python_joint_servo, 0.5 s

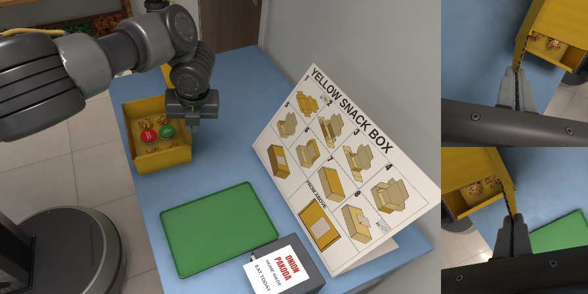R joints 113 16 -123 71 -59 38 -105, 633 -158 989, -3 23 -97, 97 -23 -9, 2. L joints 114 16 -126 72 -56 39 -104, 633 158 990, -3 -23 -97, -97 -23 8, 2. Torso joints 690. Base. Camera 543 -664 1528, 20 61 -77, 95 -31 0
right.servo_j([1.974, 0.274, -2.152, 1.240, -1.038, 0.669, -1.841])
right.gripper.move(0.002)
left.servo_j([1.995, 0.271, -2.192, 1.265, -0.985, 0.680, -1.807])
left.gripper.move(0.002)
torso.move(0.690)
base.move(0.000, 0.000, 0.000)

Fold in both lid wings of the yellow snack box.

right.servo_j([1.963, 0.346, -2.007, 1.422, -1.107, 0.454, -1.371])
right.gripper.move(0.000)
left.servo_j([1.988, 0.341, -2.053, 1.447, -1.057, 0.461, -1.345])
left.gripper.move(0.000)
